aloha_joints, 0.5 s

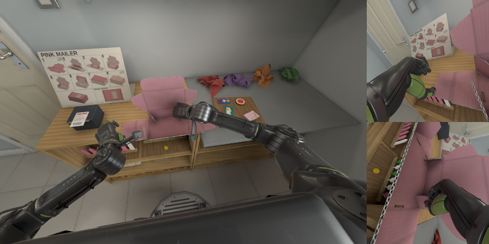R joints 49 34 -66 109 25 -59 -8, 529 -67 41, 58 -23 -78, 38 93 1, 0, tips 14 44 121, 20 57 124, 4 54 122, -10 43 56, -22 42 51. L joints 17 46 -47 136 -22 -93 90, 441 236 77, 54 5 -84, -70 -53 -48, 46, tips 15 -17 124, 24 -77 125, 6 -77 125, -10 -40 66, -21 -39 59. Torso joints 360. Base. Head -8 52. Camera 94 -10 542, 61 -9 -79, -14 -99 0
[0.296, 0.797, -0.816, 2.376, -0.392, -1.631, 1.570, 0.47, 0.015, -0.017, 0.124, 0.024, -0.077, 0.125, 0.006, -0.077, 0.125, -0.010, -0.040, 0.066, -0.021, -0.039, 0.059, 0.859, 0.592, -1.147, 1.909, 0.429, -1.028, -0.146, 0.00, 0.014, 0.044, 0.121, 0.020, 0.057, 0.124, 0.004, 0.054, 0.122, -0.010, 0.043, 0.056, -0.022, 0.042, 0.051, 0.360, 0.000, 0.000, 0.000, -0.141, 0.906]

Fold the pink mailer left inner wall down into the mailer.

[0.122, 0.879, -0.900, 2.311, -0.685, -1.533, 1.716, 0.53, 0.015, -0.014, 0.124, 0.024, -0.080, 0.125, 0.006, -0.080, 0.125, -0.010, -0.040, 0.066, -0.021, -0.039, 0.059, 0.854, 0.589, -1.154, 1.896, 0.433, -1.022, -0.148, 0.00, 0.020, 0.074, 0.103, 0.020, 0.039, 0.116, 0.005, 0.039, 0.113, -0.010, 0.044, 0.055, -0.021, 0.041, 0.051, 0.360, 0.000, 0.000, 0.000, -0.141, 0.906]
